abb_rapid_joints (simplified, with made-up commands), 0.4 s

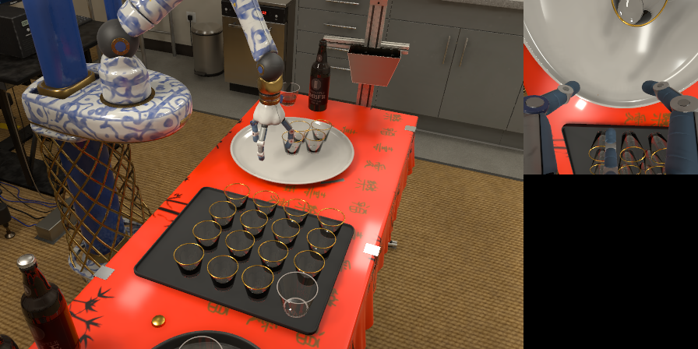R joints -42 48 -38 112 49 37 0, 478 87 104, 0 -1 -100, 89 -46 0, 100, tips 0 -58 147, 51 29 147, -50 29 147. Torso joints 576. Base. Camera 913 -1038 865, -31 75 -58, 92 38 1
MoveAbsJ [-42.2,48.4,-38.0,112.1,49.0,37.2,-0.3], v10, fine, tool0;
g_MoveTo 100.2;
Set_thumb [0.0,-57.7,146.5];
Set_index [50.6,29.2,146.6];
Set_middle [-50.4,29.1,146.7];
Set_torso [576.0];
Set_base [0.0,0.0,0.0];

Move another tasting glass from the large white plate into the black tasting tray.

MoveAbsJ [-50.1,52.0,-42.2,107.6,52.3,42.1,20.6], v150, fine, tool0;
g_MoveTo 99.9;
Set_index [50.8,29.7,147.0];
Set_middle [-50.1,28.9,146.7];
